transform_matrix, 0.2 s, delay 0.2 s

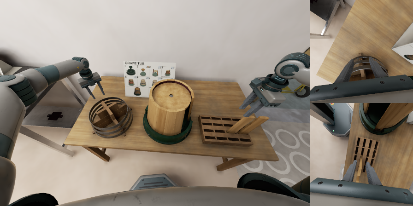R 424 -488 300, -2 1 -100, 100 -10 -2, 36. L 742 364 145, -4 -3 -100, 55 -84 0, 60. Base. Head -5 52. Camera 130 -7 787, 62 -5 -79, -8 -100 0
right matrix: 0.096 0.995 -0.019 0.424 0.995 -0.096 0.008 -0.488 0.006 -0.019 -1.000 0.300; gripper: 0.036
left matrix: 0.835 0.548 -0.041 0.742 0.548 -0.836 -0.029 0.364 -0.050 0.002 -0.999 0.145; gripper: 0.060
base: 0.000 0.000 0.000
head: -0.080 0.901

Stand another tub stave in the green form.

right matrix: 0.151 0.989 0.000 0.417 0.989 -0.151 -0.001 -0.546 -0.001 0.000 -1.000 0.258
left matrix: 0.835 0.548 -0.041 0.742 0.548 -0.836 -0.029 0.364 -0.050 0.002 -0.999 0.144
